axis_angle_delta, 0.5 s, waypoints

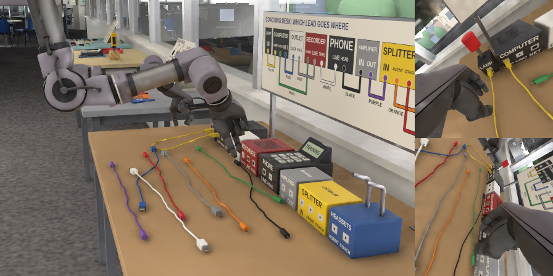R 498 -274 928, 32 -18 -93, 29 95 -8, 29, tips 15 25 124, 22 69 125, 5 69 126, -11 40 67, -27 38 59. L 443 297 872, -3 -1 -100, -93 -35 3, 29, tips 15 -25 124, 22 -69 126, 5 -69 125, -11 -40 66, -27 -38 59. Base. Camera 208 -1484 1291, 17 95 -26, 98 -18 0

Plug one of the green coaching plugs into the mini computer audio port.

right position: 0.0 0.0 0.0; gripper: 2.9; thumb: 0.0 0.0 0.0; index: 0.0 0.0 0.0; ring: 0.0 0.0 0.1; little: 0.0 0.0 0.0
left position: 0.0 0.0 0.0; gripper: 3.0; thumb: 0.0 0.0 0.0; index: 0.0 0.0 0.0; middle: 0.0 0.0 0.0; ring: 0.0 0.0 0.0; little: 0.0 0.0 0.0
base: 0.7 -5.9 -5.5
